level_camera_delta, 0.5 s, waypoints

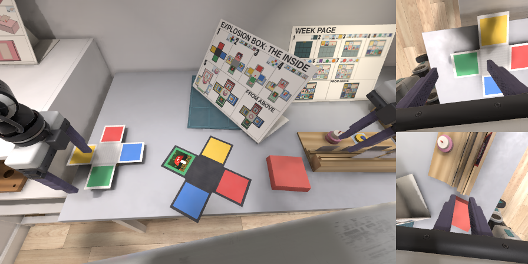R 414 396 256, -3 99 12, 21 12 -97, 28. L -330 448 202, 1 100 0, -6 0 100, 108. Base. Head -10 54. Camera 564, 0 81 59, 100 0 0

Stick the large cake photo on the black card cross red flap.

R615501492504524500500 L500500500500500500500 B500500500 E500500
